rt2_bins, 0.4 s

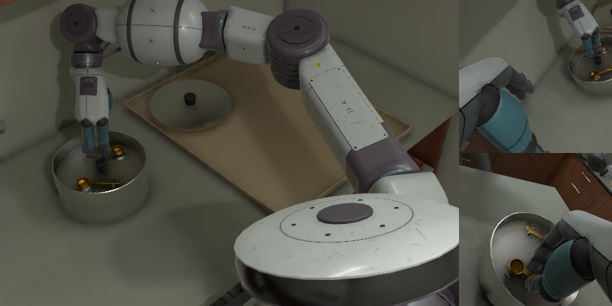R 820 -314 93, 0 0 -100, -52 85 0, 5, tips 21 45 153, 29 71 154, 6 71 154. L 806 6 264, 0 1 -100, -71 70 0, 119, tips 21 14 152, 30 -130 154, 6 -130 154. Base. Camera 23 497 1047, 38 -64 -66, -86 -51 0

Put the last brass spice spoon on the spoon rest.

0 128 128 123 128 128 128 255 128 128 128 128 128 128 128 128 128 128 128 128 128 128 128 0 128 128 128 128 128 128 128 128 128 128 128 128
